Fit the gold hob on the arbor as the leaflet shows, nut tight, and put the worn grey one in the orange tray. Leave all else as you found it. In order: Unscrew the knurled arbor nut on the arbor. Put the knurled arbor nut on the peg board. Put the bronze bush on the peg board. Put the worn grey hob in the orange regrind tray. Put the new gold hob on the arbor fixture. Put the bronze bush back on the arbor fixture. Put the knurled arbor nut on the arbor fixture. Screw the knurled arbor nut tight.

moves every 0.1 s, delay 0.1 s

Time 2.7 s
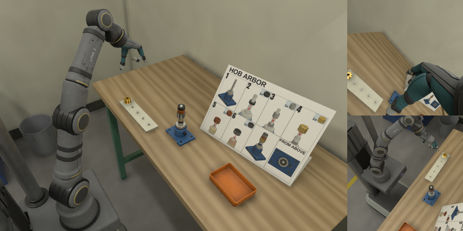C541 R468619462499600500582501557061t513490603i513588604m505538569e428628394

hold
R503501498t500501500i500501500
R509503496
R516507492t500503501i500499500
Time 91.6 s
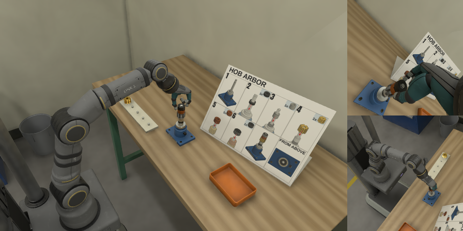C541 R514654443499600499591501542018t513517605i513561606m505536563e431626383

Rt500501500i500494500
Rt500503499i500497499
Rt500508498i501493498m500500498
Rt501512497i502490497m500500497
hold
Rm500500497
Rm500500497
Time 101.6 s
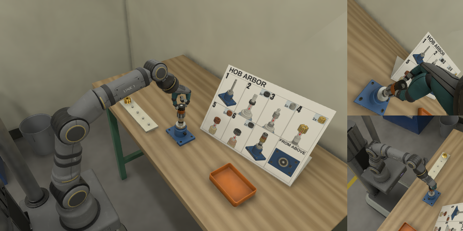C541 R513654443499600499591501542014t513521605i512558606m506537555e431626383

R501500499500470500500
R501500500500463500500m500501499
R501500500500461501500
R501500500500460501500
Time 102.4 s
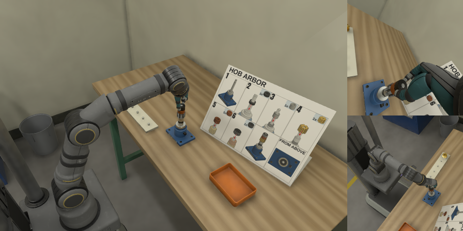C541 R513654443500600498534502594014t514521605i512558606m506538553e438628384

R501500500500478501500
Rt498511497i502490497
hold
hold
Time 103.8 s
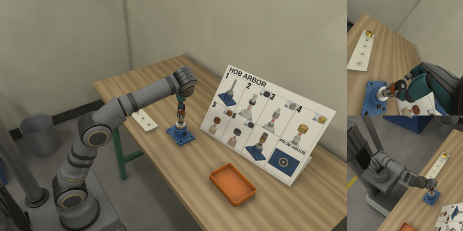C541 R513654444500600498509502600014t513520605i513557605m506538553e447632386

hold
hold
R501499500
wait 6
R501500500
hold
hold
R500500499
hold
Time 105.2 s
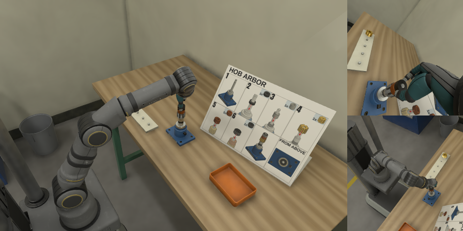C541 R513654444500600498509502600014t513520605i513557605m506538553e447632386

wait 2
Rt501508498i501493498
Rt500502500i500498500
Rt500499500i500501500
Rt500498500i500501500
Rt500498500i500502500
Rt500497500i500502500
Rt500496500i500504500
Ri500503500m500499502
Rm500499505
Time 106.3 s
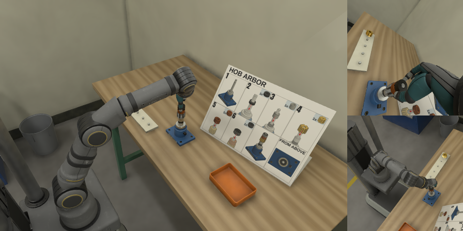C541 R513654443500600498509502600020t513517605i513561605m506538553e446632386

Rm500498506
Rm500499506
Rm499500505
hold
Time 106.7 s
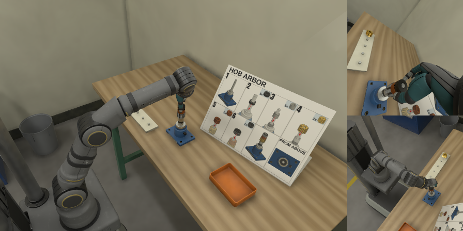C541 R513654443500600498509502600022t513515605i513563605m506536559e446632386

hold
R500500500500503500500t500501500
R501500500500514500500
R500500500500527500500
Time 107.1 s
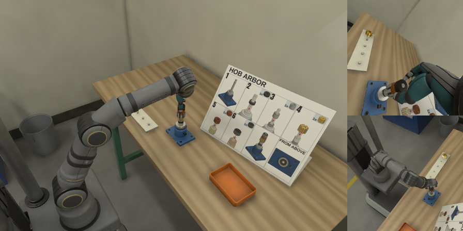C541 R513654443500600498511502599022t513515605i513564605m505536562e446632386

R501499500500536500500
R500499500500539499500
R501499500500540499500
R501499500500540499500
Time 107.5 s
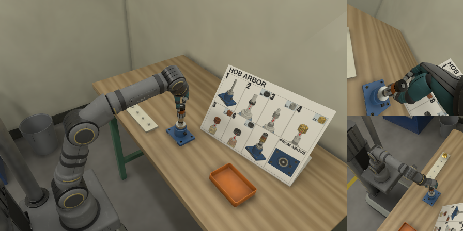C541 R513654443499600498549502587022t513516605i513564605m505536562e438628384

R501499500501540499500
R501499500501539499500
R500499501501536499500
R500500501500525499500
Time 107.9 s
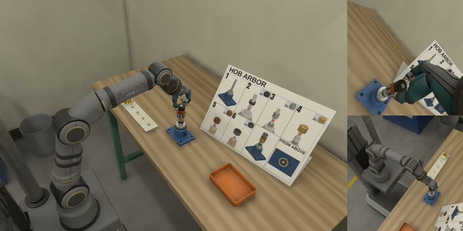C541 R514654443499600499582501557022t513516605i513564605m505536562e431626382

R500500501500514500500
hold
R501499499500501500500
hold
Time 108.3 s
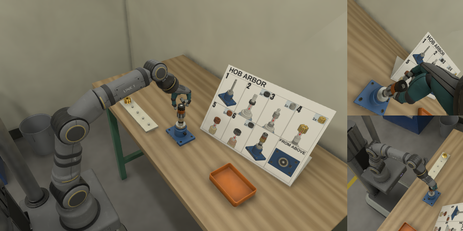C541 R514654443499600499591501541022t513516605i513564605m505536562e430626383

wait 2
Rt500501500i500499500
Rt500505500i500495500
hold
Rt500505500i500495500
Rt499500500i500494500
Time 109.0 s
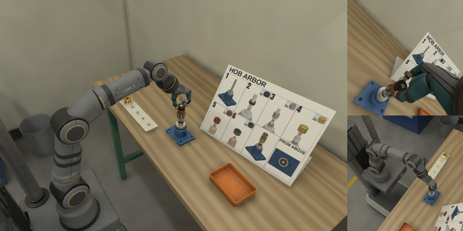C541 R514654443500600499591501542016t513519605i513560606m505536562e430626383

hold
Rt500503499i500497499
Rt500508498i501494498m500500499
Rt500512497i501491497m501500497
hold
Rm500500497
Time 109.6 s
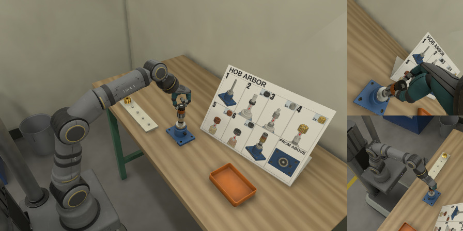C541 R514654443500600499591501542014t513520604i513557605m505536560e430626383

R501500500m500500497
hold
hold
Rm500500497
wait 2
Rm500501498
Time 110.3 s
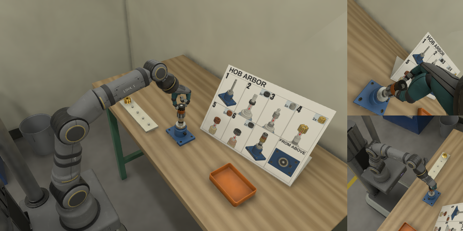C541 R514654443500600499591501542014t513520604i513557605m505536555e430626383

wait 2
R501500500500497500500
R501500500500486501500
R500500500500473501500
R500500499500464501500
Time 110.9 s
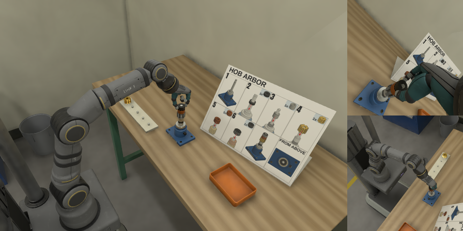C541 R514654443500600499589501545014t513520604i513557605m505537553e431626383

R501500499500461500500
R501500500500460500500
R501500500500460500500
R501500500500460500500
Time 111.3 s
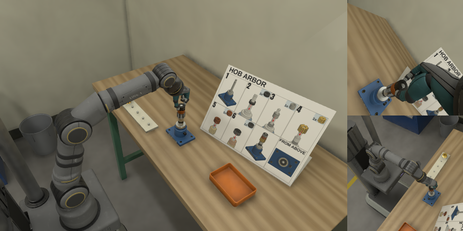C541 R513654443499600498562502578014t513520604i512558605m505537553e434626383

R501500500500460501500
R501500500500463501500
R501500500500474501500
hold
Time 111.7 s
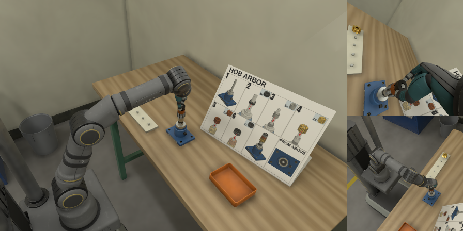C541 R513654444500600498521502598014t513520604i513557605m505537553e443630385

R501500500500496500500
hold
hold
R501500500500500500500
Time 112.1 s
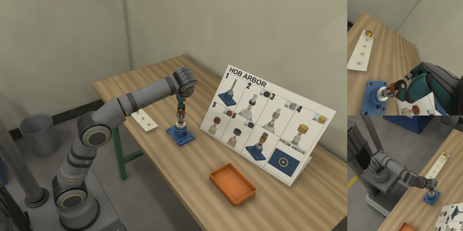C541 R513654444500600499509501600014t514520604i513557605m505537553e446632386

hold
R501499500
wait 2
R501499500
R501498500
hold
R501500500500500500500
hold
Rt497510498
hold
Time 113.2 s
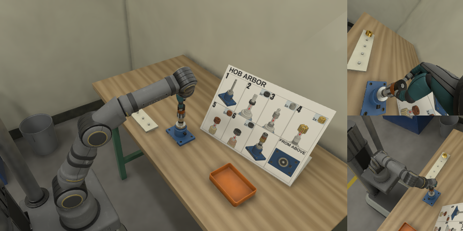C541 R513654444500600499509501600014t514520604i513557605m505537553e446632386

hold
hold
hold
hold
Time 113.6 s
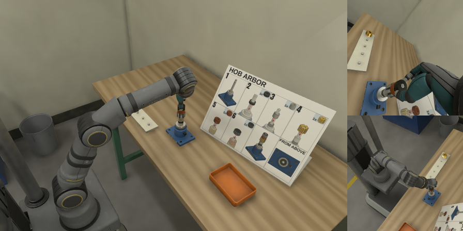C541 R513654444500600499509501600015t514520604i513557605m505537553e446632386

hold
hold
Rt500510498
R500500500
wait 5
Rt500507499i501494499
Rt500502500i500498500
Rt500499500i500501500
Rt500499500i500501500
Rt500498500i500502500
Rt500498500i500503500
Rt500497500
Ri500502500m500500501
Ri500502500m500499505
Rt499500500m500499506
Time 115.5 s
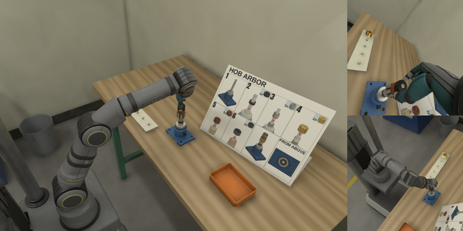C541 R513654444500600499509501600021t514516605i513561605m505537553e446632386

Rt499500500m500499506
Rm500500505
hold
hold
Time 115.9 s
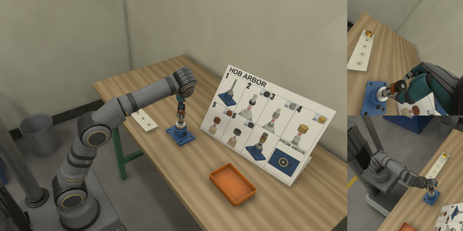C541 R513654444500600499509501600021t513515605i513563605m505536560e446632386

R500500500500503500500
R500500500500514500500
R500500499500527500500
R501499499500536500500
